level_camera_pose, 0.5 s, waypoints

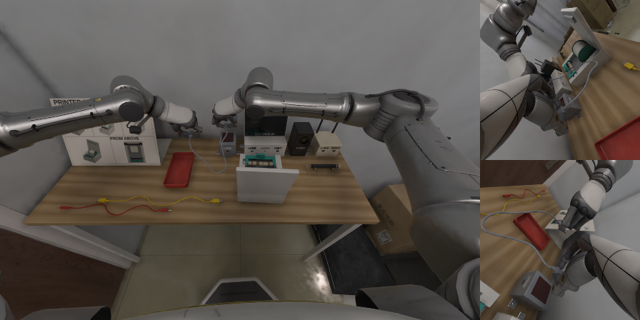R -58 405 541, -3 93 38, -100 -3 0, 3, tips 17 36 122, 19 64 124, 7 48 67, -11 47 60. L -188 403 490, 1 93 37, -100 3 -5, 3, tips 18 -37 122, 19 -65 123, 7 -48 68, -11 -47 60. Base. Head -3 48. Camera 1459, 0 75 66, 100 0 0
R486601385497593538400497500003t500500500i500500500m500500500r500500500 L453601372501593537400503495003t500500500i500500500m500500500r500500500 B500500500 E500500

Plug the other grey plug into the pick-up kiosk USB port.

R485601384497593538400497500000t499506498i501493497 L453600372501593538400503495000t499494498i501506498 B521479500
